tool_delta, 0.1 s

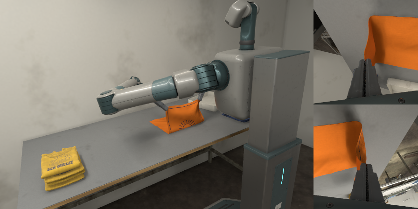R 258 499 1417, -41 70 -58, 45 -40 -80, 2. L 19 498 1281, 71 70 4, -44 41 80, 2. Base. Camera 665, -3 34 94, 100 8 0

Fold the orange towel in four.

R493468494500500500498 L497531493500501500498 B500500500
